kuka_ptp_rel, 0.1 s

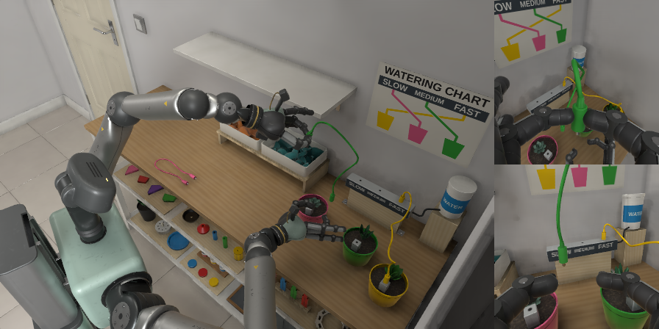R joints 130 59 -129 131 -12 -60 -150, 658 -223 209, 100 4 -3, 4 -100 0, 37, tips 0 -28 129, 23 103 129, 0 27 130, -23 103 129. L joints 148 0 -100 64 -54 12 -125, 631 -173 478, 78 -46 -42, -50 -87 0, 7, tips 0 15 129, 23 -77 145, 0 -10 131, -23 -78 145. Torso joints 509. Base. Camera 86 -764 1107, 38 63 -68, 85 -53 -3

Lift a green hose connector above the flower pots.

R: GRIP(36.2)
L: PTP_REL {A1 -0.24, A2 -1.87, A3 -0.40, A4 -2.33, A5 0.37, A6 0.30, A7 -0.37}
L: GRIP(0.0)
